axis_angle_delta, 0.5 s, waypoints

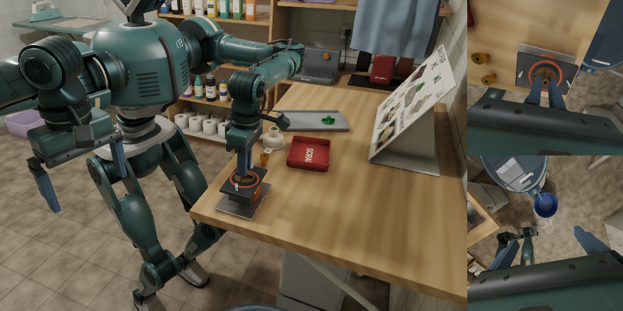R 381 -381 214, 0 0 -100, 0 -100 0, 110. L 440 -37 93, 0 -1 -100, 29 -96 1, 15. Base. Camera 857 -560 560, -55 64 -54, 76 65 0

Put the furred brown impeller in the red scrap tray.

right position: 0.0 0.0 0.0
left position: 0.4 3.7 5.7; rotation: 0.98 0.14 0.15 0.5; gripper: 0.8
base: 0.0 0.0 0.0
